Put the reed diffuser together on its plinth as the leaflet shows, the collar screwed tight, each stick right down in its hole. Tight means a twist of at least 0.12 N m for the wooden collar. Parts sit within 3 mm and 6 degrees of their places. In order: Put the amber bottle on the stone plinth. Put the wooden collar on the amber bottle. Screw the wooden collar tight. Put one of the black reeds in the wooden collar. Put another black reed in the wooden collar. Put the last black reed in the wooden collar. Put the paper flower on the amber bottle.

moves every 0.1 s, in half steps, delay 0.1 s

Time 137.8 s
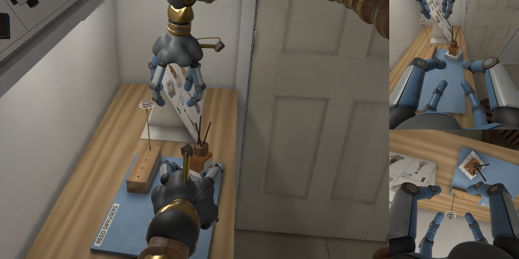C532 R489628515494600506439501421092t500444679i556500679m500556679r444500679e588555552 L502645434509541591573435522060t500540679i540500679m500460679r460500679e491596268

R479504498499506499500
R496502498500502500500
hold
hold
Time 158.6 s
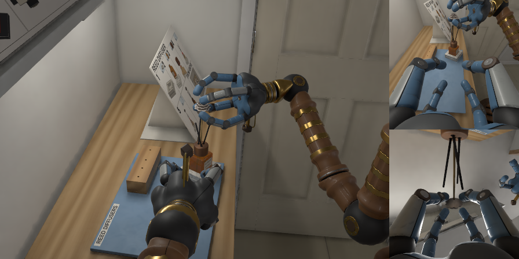C532 R508628500407500464526430433043t500469679i530500678m500531678r468500679e608671438 L502645434509541591573435522060t500540679i540500679m500460679r460500679e491595268

R503496500t500497500i503500500m500503500r497500500
R503496500t500493500i508500500m500508500r492500500
R503496500t500497500i503500500m500503500r497500500
R503494500t500493500i508500500m500508500r492500500
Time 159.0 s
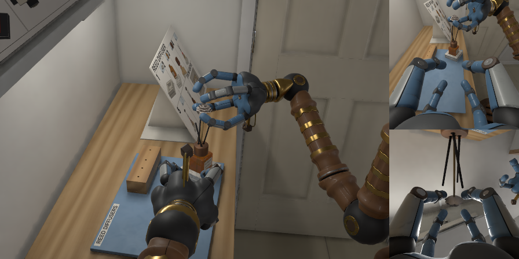C532 R508627500407500464526430433058t500461679i538500678m500539678r460500679e608671438 L502645434509541591573435522060t500540679i540500679m500460679r460500679e491595268

R501494501t500497500i503500500m500503500r497500500
R501496501t500492500i508500500m500507500r492500500
R503496500t500493500i507500500m500506500
hold
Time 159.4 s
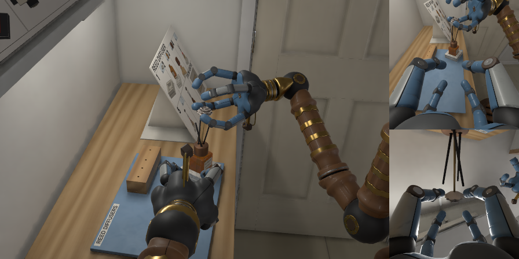C532 R508627500407501464526430433071t500455679i545500678m500546678r454500679e608671439 L502645434509541591573435522060t500540679i540500679m500460679r460500679e491595268

hold
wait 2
R504500502
R508500503
R513498505
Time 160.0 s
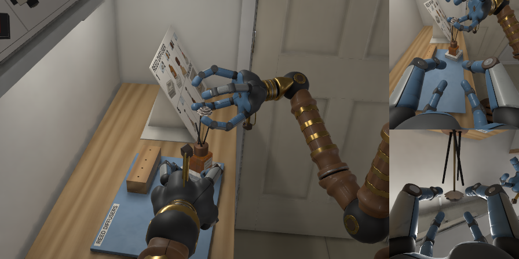C532 R508626501407500464526430433082t500449679i550500678m500551678r449500679e608671439 L502645434509541591573435522060t500540679i540500679m500460679r460500679e491595268

R517498506t500502500i498500500m500498500r502500500
R519500507t500503499i497500499m500497499r504500499
R522500507t500502500i499500500m500499500r502500500
R524500508
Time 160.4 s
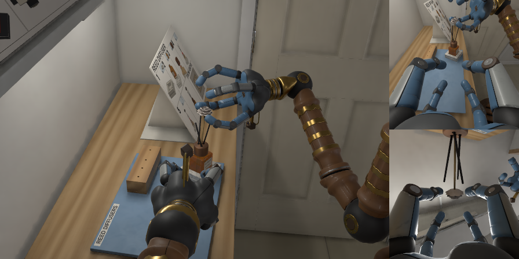C532 R511626502407500464526430433079t500451679i549500678m500549678r451500679e609671439 L502645434509541591573435522060t500540679i540500679m500460679r460500679e491595268

R522502510t500503499i496500499m500496499r504500499
R519502507t500502500i499500500m500499500r501500500
R517504506t500504501i497500501m500497501r504500501
R515504505t500503501i498500501m500498501r503500501
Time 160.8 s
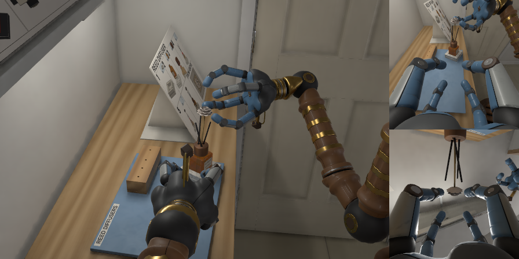C532 R516627504407500464526430433074t500454678i547500678m500547678r454500678e609672439 L502645434509541591573435522060t500540679i540500679m500460679r460500679e491595268

R513504505t500505500i494500500m500494500r504500500
R511504503t500506500m500495500r506500500
R510504502t500505500i493500500m500493500
R506504500t500505500i496500500m500496500r505500500
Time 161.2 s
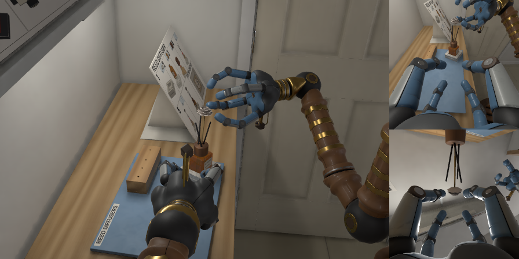C532 R518628505407500464526430433064t500459679i542500678m500543679r458500679e609672439 L502645434509541591573435522060t500540679i540500679m500460679r460500679e491595268

R503502500t500505500i496500500m500495500r506500500
R503502500t500505500i496500500m500495500r505500500
R503502500t500505500i493500500r505500500
R501502499t500505500i496500500m500495500r506500500
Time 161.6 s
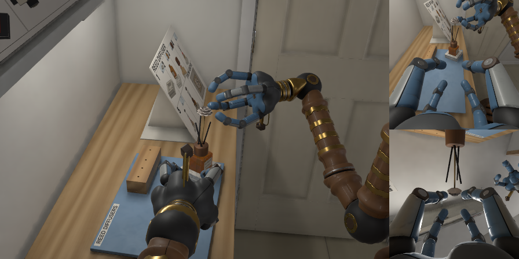C532 R519629505407500464526430433051t500466679i537500679m500537679r464500679e609671439 L502645434509541591573435522060t500540679i540500679m500460679r460500679e491595268

R501502499t500505500i496500500m500495500r506500500
R499502499t500504500i496500500m500495500r506500500
Ri496500500m500495500
R499500499i495500500m500496500
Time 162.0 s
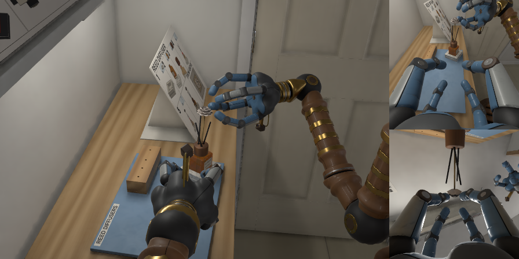C532 R518630505407500464526430433040t500472679i532500679m500531679r471500679e609671438 L502645434509541591573435522060t500540679i540500679m500460679r460500679e491595268

R499500499t500503499i497500499m500497499r504500498
R497500497t500501500i498500500m500498500r501500500
R497498497
R497498497t500499500
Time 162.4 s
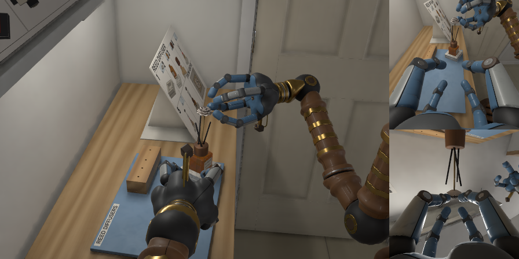C532 R517630504407500464526430433033t500475679i527500678m500527678r475500678e609671438 L502645434509541591573435522060t500540679i540500679m500460679r460500679e491595268

R496498498r499500500
hold
R499500499
R499500499
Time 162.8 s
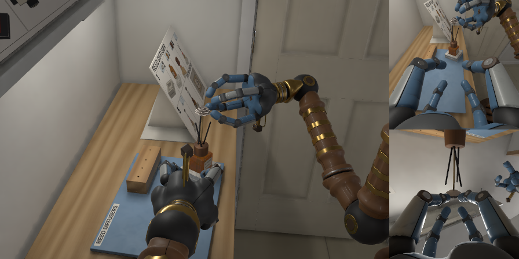C532 R516630504407500464526430433033t500474679i527500679m500526679r473500679e609671438 L502645434509541591573435522060t500540679i540500679m500460679r460500679e491595268

R499500499
R500500497
R500500497
R499498499
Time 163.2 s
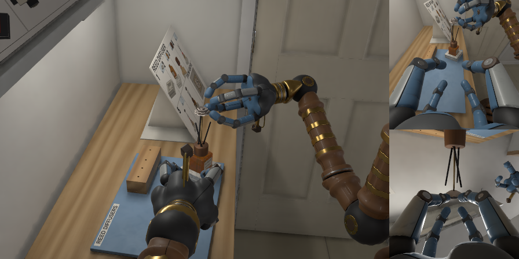C532 R515630503407500464526430433034t500474679i527500679m500526679r473500679e608671438 L502645434509541591573435522060t500540679i540500679m500460679r460500679e491595268

hold
hold
hold
R504500502t500497500i502500500m500503500r497500500
R508500503
